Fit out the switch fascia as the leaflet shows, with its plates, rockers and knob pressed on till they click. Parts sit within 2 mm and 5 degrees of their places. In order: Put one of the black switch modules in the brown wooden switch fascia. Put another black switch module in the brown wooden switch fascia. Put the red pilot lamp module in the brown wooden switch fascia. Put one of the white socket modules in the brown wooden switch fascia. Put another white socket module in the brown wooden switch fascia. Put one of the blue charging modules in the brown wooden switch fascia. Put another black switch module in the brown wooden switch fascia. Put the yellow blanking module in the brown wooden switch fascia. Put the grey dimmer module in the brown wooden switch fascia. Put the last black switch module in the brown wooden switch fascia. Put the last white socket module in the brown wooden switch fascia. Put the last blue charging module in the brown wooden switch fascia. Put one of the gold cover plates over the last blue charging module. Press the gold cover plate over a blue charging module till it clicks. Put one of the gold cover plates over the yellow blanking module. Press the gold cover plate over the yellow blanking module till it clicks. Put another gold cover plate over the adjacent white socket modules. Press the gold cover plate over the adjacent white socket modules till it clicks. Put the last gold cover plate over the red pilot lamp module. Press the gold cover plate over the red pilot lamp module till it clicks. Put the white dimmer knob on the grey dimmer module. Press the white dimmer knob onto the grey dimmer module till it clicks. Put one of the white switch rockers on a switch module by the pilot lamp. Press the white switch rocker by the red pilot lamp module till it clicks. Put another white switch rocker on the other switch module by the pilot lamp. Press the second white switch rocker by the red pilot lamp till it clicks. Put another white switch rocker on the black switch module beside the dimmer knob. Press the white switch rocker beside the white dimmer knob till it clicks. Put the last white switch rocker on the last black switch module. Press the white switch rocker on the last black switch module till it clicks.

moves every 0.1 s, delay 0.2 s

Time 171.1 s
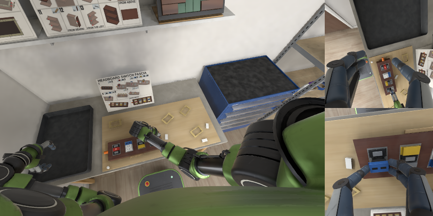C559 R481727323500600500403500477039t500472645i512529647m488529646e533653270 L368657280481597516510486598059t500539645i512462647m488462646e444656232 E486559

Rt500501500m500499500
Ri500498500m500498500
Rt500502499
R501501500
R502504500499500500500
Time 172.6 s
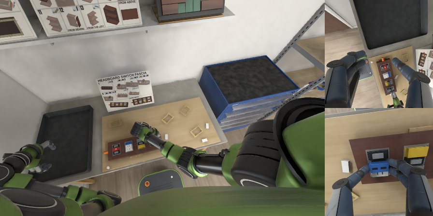C559 R481734323500600498402500478040t500472645i512529646m488529647e531653272 L368657280481597516510486598059t500539645i512462647m488462646e444656232 E486559

Rt500503500
hold
hold
Rt500502500i500499500m500499500
Rt500500499i500499500m500500499
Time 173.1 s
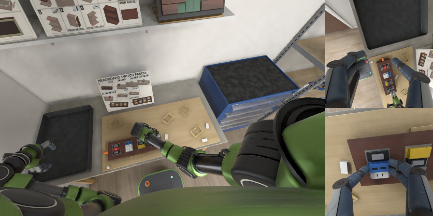C559 R481735323500600498402499478040t500472646i512528646m488529647e531653272 L368657280481597516510486598059t500539645i512462647m488462646e444656232 E486559

Rt500499500i500502500m500502500
Rt500497500i500503500m500503500
Rt500496500i500504500m500504500
Rt500492500i500507500m500507500
Rt500485500i500515500m500514500
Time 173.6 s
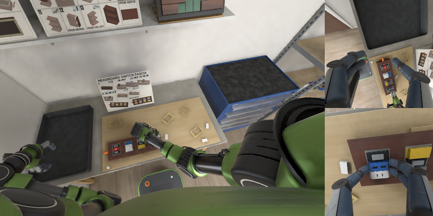C559 R481735323500600498402499478044t500470646i512531647m488531647e531653272 L368657280481597516510486598059t500539645i512462647m488462646e444656232 E486559

Rt500479500i500521500m500521500
Rt500475500i500526500m500526500
Rt500479500i500520500m500521500
hold
hold
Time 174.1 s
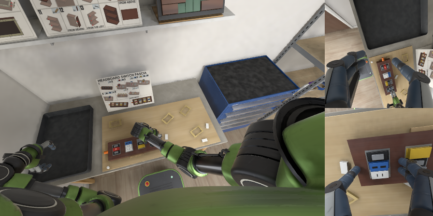C559 R481735323500600498402499478095t500444646i512556647m488556647e531653272 L368657280481597516510486598059t500539645i512462647m488462646e444656232 E486559

hold
Ri500502499m500502499
R501496499i500502499m500502499
R501488499m500503499
R505481502500499500500
R511476509500498500500m500501500
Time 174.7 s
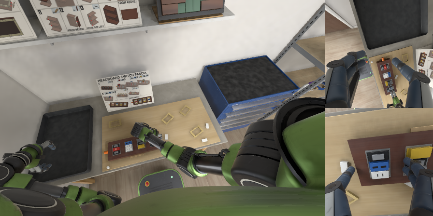C559 R481735323500600498402499478111t500435646i512563647m488563647e531653272 L368657280481597516510486598059t500539645i512462647m488462646e444656232 E486559

R523479517500497500500
R536486526500496500500m500499500
R550494532501495500500
R560498536501493500500
R567500535501492500500
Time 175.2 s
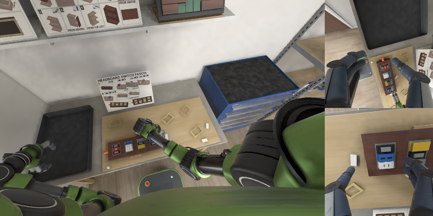C559 R488727328500600498403499475113t500435646i512564646m488565646e535654270 L368657280481597516510486598059t500539645i512462647m488462646e444656232 E486559

R571499532501491499500
R574499527501490499500
R577500521502489499500
R579500516502489500500
R580500510502490500500
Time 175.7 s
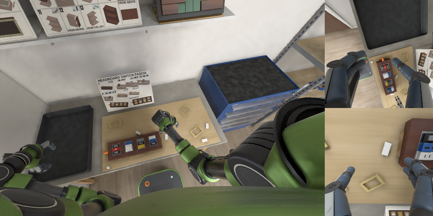C559 R515727342500600498407499464112t500435646i512564646m488564646e545655266 L368657280481597516510486598059t500539645i512462647m488462646e443656231 E486559

R579499505502490500500
R578500499502491499500
R573501494501491499500
R564503491501493499500
R551510490501494499500
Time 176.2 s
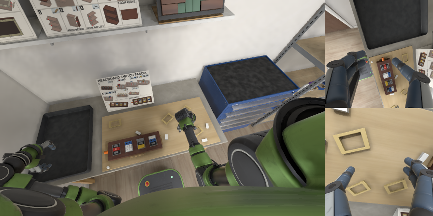C559 R548727347499600499413499450112t500435646i512564646m488564646e550656255 L368657280481597516510486598059t500539645i512462647m488462646e443656232 E486559

R535522492501495499500
R521530495
R510530497501498499500
R504523498
R501513499
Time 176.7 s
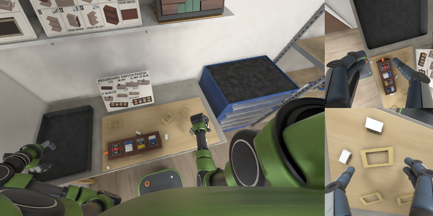C559 R568733344499600499418499443112t500435646i512564646m488564646e549655251 L368657280481597516510486598059t500539645i512462647m488462646e443656232 E486559

R500506499
hold
hold
hold
hold
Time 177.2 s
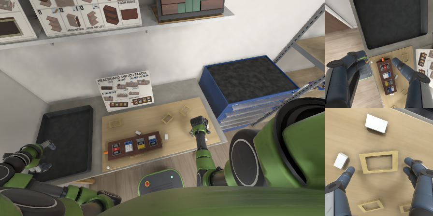C559 R569739344500600500418500442112t500435646i512564646m488564646e549656252 L368657280481597516510486598059t500539645i512462647m488462646e443656232 E486559

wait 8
R499503498
R498506498500499500500
R498509498
R499510499
R500512499
R500513499
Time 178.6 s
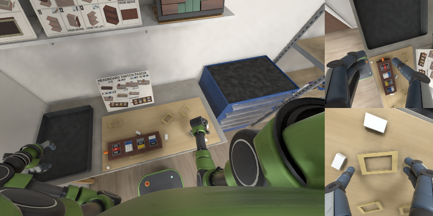C559 R568741344500600500419500442112t500435646i512564646m488564646e549656252 L368657280481597516510486598059t500539645i512462647m488462646e443656232 E486559

hold
R501505499
hold
hold
hold
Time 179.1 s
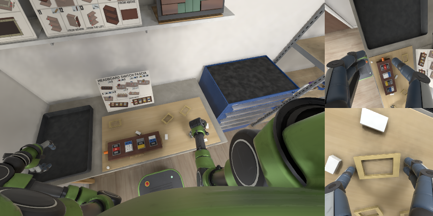C559 R568745343500600500419500441112t500435646i512564646m488564646e549656254 L368657280481597516510486598059t500539645i512462647m488462646e443656232 E486559

Rt500504499i500494500m500494500
hold
Rt500504500i500494501
Rt500506500i500494500m500494500
Rt500506500i500494500m500493500
Rm500493500
Rt500501501i500498501m500498501
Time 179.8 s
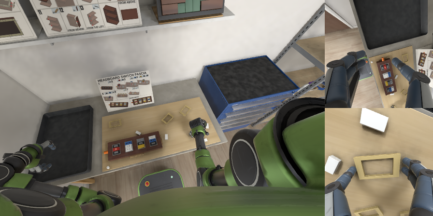C559 R568745344500600500419500441102t500440645i512559646m488559646e549656254 L368657280481597516510486598059t500539645i512462647m488462646e443656232 E486559

Rt500505501i500496501m500496501
R500498500t500508501i500494501m500494501
R500492500
R500483500t500506501
R499470499500497500500
R497459499500494500500
R490458500500490500500
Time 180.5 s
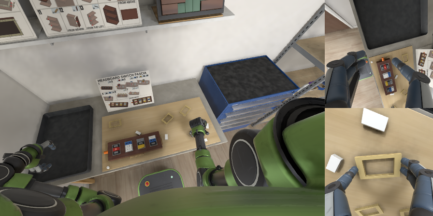C559 R568743344500600500419500441096t500443646i512556646m488556646e549656253 L368657280481597516510486598059t500539645i512462647m488462646e443656232 E486559

R481463503500488501500
R465476506500485501500
R451488508500483500500
R437496506500478500500
R428499504500474500500
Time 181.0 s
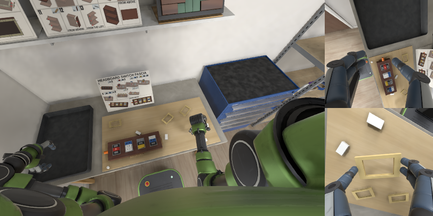C559 R562728345500600500428500431096t500443646i512556646m488556646e550655248 L368657280481597516510486598059t500539645i512462647m488462646e443656232 E486559

R423499498500471501500
R421499493500470501500
R422500486500469501500
R423500480500469501500
R425500474500470501500
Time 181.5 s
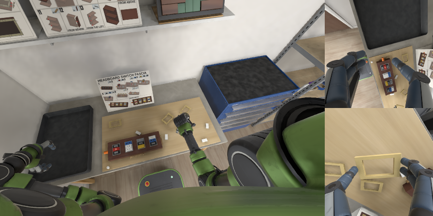C559 R533727346501600500458501409096t500443646i512556646m488556646e552655250 L368657280481597516510486598059t500539645i512462647m488462646e443656231 E486559

R426500470500471502500
R429500464499472502500
R434500461499475502500
R443501461499479501500
R453503465500484501500
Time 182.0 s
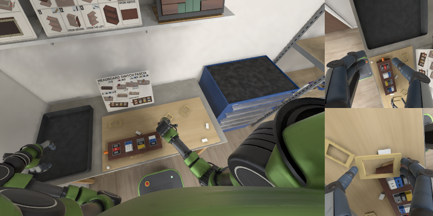C559 R501727336501600501500501400096t500443646i512556646m488556646e554655253 L368657280481597516510486598059t500539645i512462647m488462646e443656232 E486559

R468508474500489501500
R481512483
R492510491499497501500
hold
hold
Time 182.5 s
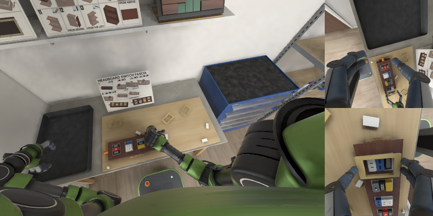C559 R482729324501600501522501403096t500443646i512556646m488556646e553656255 L368657280481597516510486598059t500539645i512462647m488462646e444656232 E486559

hold
hold
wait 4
R501502500
R502504501501500500500
R502506501
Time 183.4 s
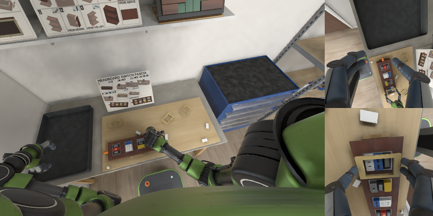C559 R481730323500600500524500403096t500443646i512556646m488556646e553656255 L368657280481597516510486598059t500539645i512462647m488462646e443656232 E486559

R502506500
R501507500
R501507499
R501507499
R501507499
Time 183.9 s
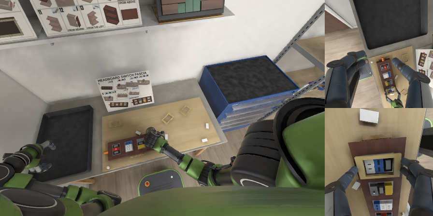C559 R481733323500600501524501403096t500443646i512556646m488556646e553656256 L368657280481597516510486598059t500539645i512462647m488462646e443656232 E486559

hold
hold
R501501499
hold
hold
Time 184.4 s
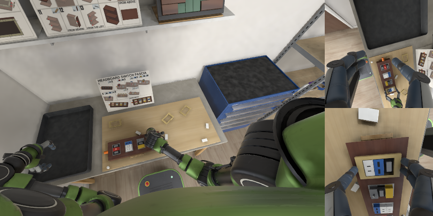C559 R481735323500600501524501403096t500443646i512556646m488556646e552656256 L368657280481597516510486598059t500539645i512462647m488462646e443656232 E486559

hold
Rt500503500i500497500m500497500
Rt500499500i500500501m500500501
Rt500498500i500502500m500502500
Rt500497500i500503500m500503500
Rt500497500i500504500m500504500
Rm500504500
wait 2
R501497499
R501494499
R501492499
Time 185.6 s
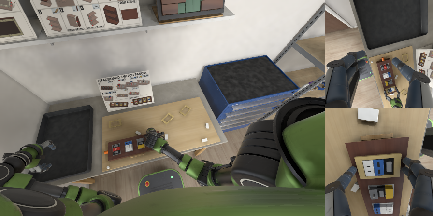C559 R481736323500600501524501403105t500439646i512561647m488561647e552656256 L368657280481597516510486598059t500539645i512462647m488462646e443656232 E486559

R500490500
R500491500
hold
hold
hold
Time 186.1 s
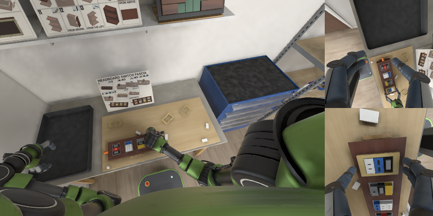C559 R481733323500600501524501403105t500439646i512561647m488561647e553656256 L368657280481597516510486598059t500539645i512462647m488462646e443656232 E486559

hold
Rt500508500i500492500m500491500
Rt500512500i500488500m500488500
Rt500512500i500488500m500488500
Rt500511500i500488500m500489500
Ri500494500m500493500
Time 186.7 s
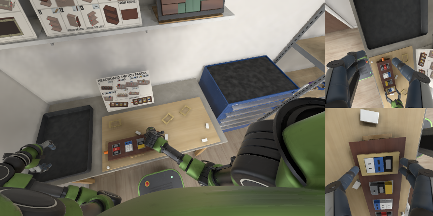C559 R481732323500600501524501403088t500447646i512553647m488552647e553656256 L368657280481597516510486598059t500539645i512462647m488462646e443656232 E486559

Rt500502500i500498500m500497500
Rt500506500i500495500m500495500
Rt500517498i500486499m500487499
R501500499t500504500i500496500m500496500
R500501498t500496500i500502500m500502500
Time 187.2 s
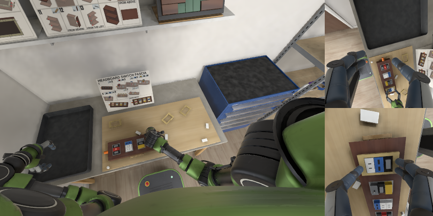C559 R481732323500600501524501403069t500457646i512543647m488543647e553656256 L368657280481597516510486598059t500539645i512462647m488462646e443656232 E486559

R500503498499500500500
R500506498i500504500m500504500
R501507499
R501507499t500499500
R501506499
